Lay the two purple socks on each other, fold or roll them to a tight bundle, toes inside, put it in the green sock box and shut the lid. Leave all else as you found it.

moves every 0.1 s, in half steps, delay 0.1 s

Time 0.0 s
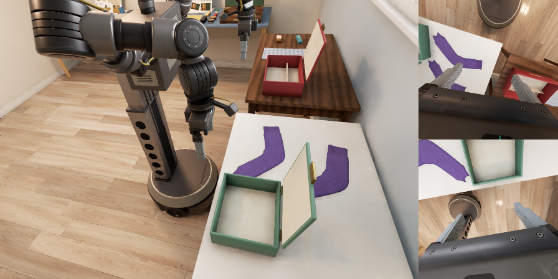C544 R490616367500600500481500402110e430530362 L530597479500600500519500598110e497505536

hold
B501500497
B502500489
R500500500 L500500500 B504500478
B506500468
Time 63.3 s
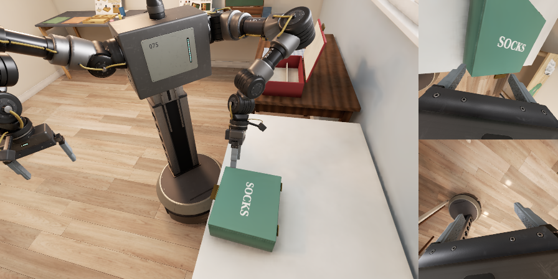C544 R377616350500600500413500451110e334530392 L514658383487585449479448418095e568566443

L546406513524500494500
L545414511523500496500
L529444509516500497500
hold
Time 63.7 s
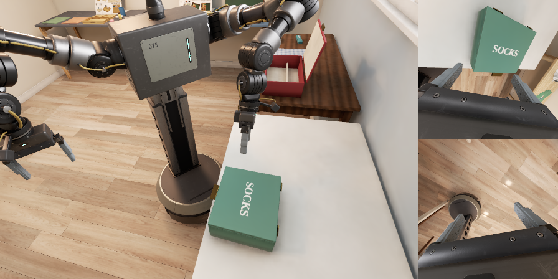C544 R377616350500600500413500451110e334530392 L523640386490592463477462410110e568547449

hold
hold
hold
hold
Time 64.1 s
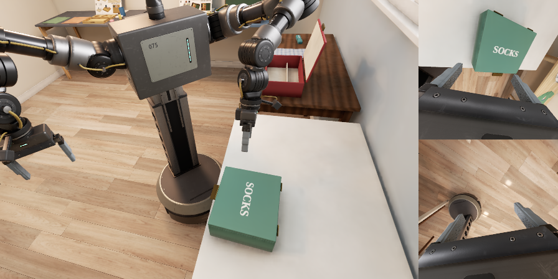C544 R377616350500600500413500451110e334530392 L523639386491593465477463410110e567545450

hold
hold
hold
hold
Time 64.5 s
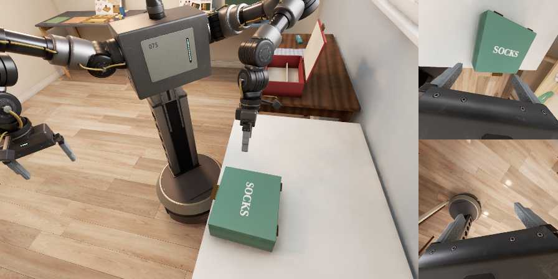C544 R377616350500600500413500451110e334530392 L523639386491593465477463410110e567545450

hold
hold
hold
hold
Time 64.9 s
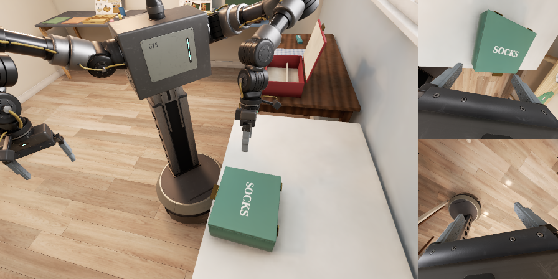C544 R377616350500600500413500451110e334530392 L523639386491593465477463410110e567545450

hold
hold
hold
hold
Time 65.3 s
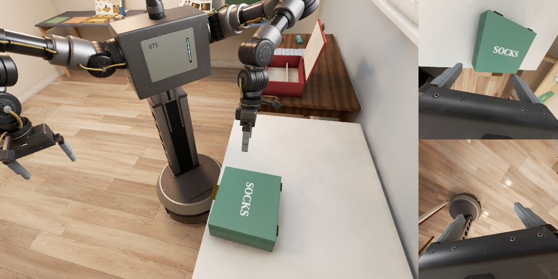C544 R377616350500600500413500451110e334530392 L523639386491593465477463410110e567545450

done
